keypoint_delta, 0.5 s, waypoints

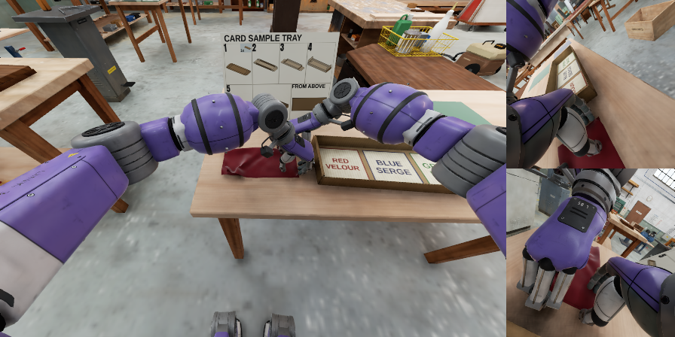R 128 417 407, -7 99 -8, -99 -6 13, 40, tips 15 19 124, 21 74 125, 4 74 125, -12 74 122. L 123 416 325, -6 99 9, -100 -7 4, 38, tips 15 -20 125, 21 -73 125, 4 -74 125, -12 -74 122. Base. Camera 1273, 0 78 62, 100 0 0

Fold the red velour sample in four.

R500502500485499502515501498t499506500i500492500m500490500r500488500 L496503501525503498486498500t500490500i500510501m500510500r500512500 B500500500
